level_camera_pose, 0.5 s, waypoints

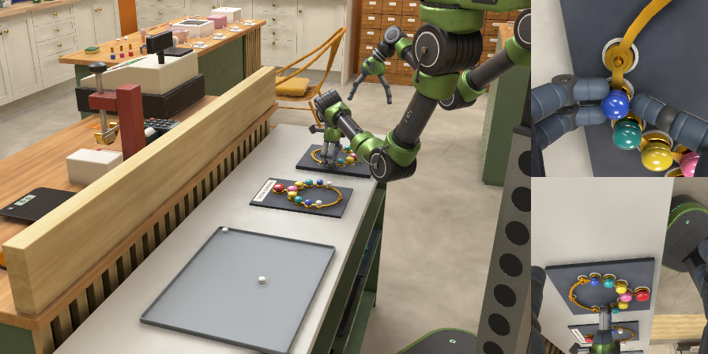R 392 616 2106, -8 97 -25, 95 0 -32, 126, tips 0 -75 146, 12 74 147, -12 74 147. L 224 766 1827, -4 100 -7, 43 8 90, 16, tips 0 17 129, 12 -16 129, -12 -16 129. Base. Camera 1608, 0 41 91, 100 0 0
R598654776492597475595500468126t500500500i500500500m500500500 L556692707496600493543508590016t500500500i500500500m500500500 B500500500

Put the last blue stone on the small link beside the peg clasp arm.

L556688707497600495544506590019t500501499i500498501m500499501
